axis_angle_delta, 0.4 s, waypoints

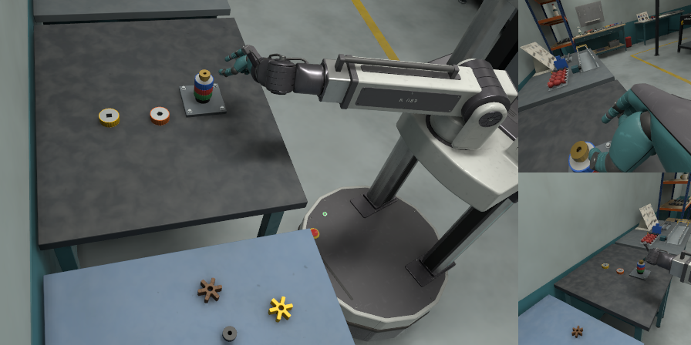R 519 -452 155, 50 -60 -63, -76 -65 1, 20, tips 13 19 121, 15 75 123, 7 33 74, -8 29 67, -17 31 59. Base. Camera 1112 387 1015, -43 -44 -78, -83 54 15

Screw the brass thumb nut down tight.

position: -2.3 1.9 2.7; rotation: -0.41 -0.36 -0.84 7.2; gripper: 4.3; thumb: 0.2 -1.5 0.2; index: 0.0 1.6 -0.1; middle: -0.1 0.3 1.2; ring: -0.1 0.1 1.0; little: 0.0 0.0 0.7
base: 0.0 0.0 0.0
